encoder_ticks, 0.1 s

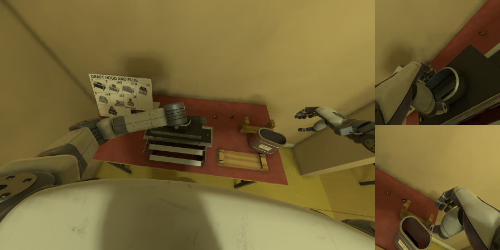R joints 33 103 -59 118 64 -11 40, 470 -431 332, 24 19 -95, 97 4 26, 41, tips 15 19 124, 21 75 125, 4 75 125, -12 76 121, -28 77 109. L joints 46 31 -69 122 16 -104 66, 469 104 249, 0 20 -98, -100 1 0, 62, tips 15 -9 124, 21 -86 125, 5 -86 126, -12 -86 122, -27 -81 109. Torso joints 799. Base. Camera 120 9 776, 53 7 -85, 13 -99 0
2423,3219,1379,3389,2772,1922,2508,41,15,19,124,21,75,125,4,75,125,-12,76,121,-28,77,109,2572,2402,1259,3437,2231,869,2793,62,15,-9,124,21,-86,125,5,-86,126,-12,-86,122,-27,-81,109,799,0,0,2048

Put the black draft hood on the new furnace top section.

2424,3219,1378,3389,2770,1922,2509,41,15,19,124,21,76,126,4,75,125,-12,76,121,-28,78,109,2567,2404,1256,3434,2224,877,2795,47,16,-52,114,20,-62,122,4,-73,123,-12,-80,122,-28,-80,109,799,0,0,2048
